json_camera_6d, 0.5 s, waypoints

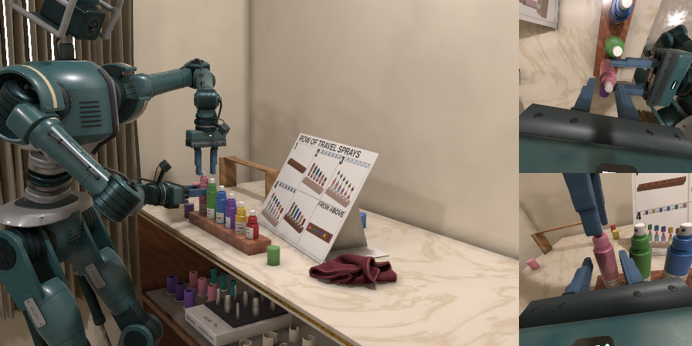R -177 52 1732, 77 -4 64, 63 15 -76, 45. L -159 -8 1734, -3 98 20, -87 7 -48, 35. Base. Camera 497, 0 -98 -20
{"right": {"position": [-0.177, 0.052, 1.732], "rotation": [0.064, -0.988, -0.143, 0.635, 0.151, -0.758], "gripper": 0.045}, "left": {"position": [-0.159, -0.008, 1.734], "rotation": [0.484, 0.185, -0.855, -0.875, 0.072, -0.479], "gripper": 0.035}, "base": [0.000, 0.000, 0.000]}

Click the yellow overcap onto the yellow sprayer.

{"right": {"position": [-0.173, 0.073, 1.623], "rotation": [0.058, -0.988, -0.143, 0.618, 0.148, -0.772], "gripper": 0.045}, "left": {"position": [-0.059, -0.049, 1.789], "rotation": [0.973, 0.057, -0.223, -0.230, 0.184, -0.956], "gripper": 0.052}, "base": [0.000, 0.000, 0.000]}
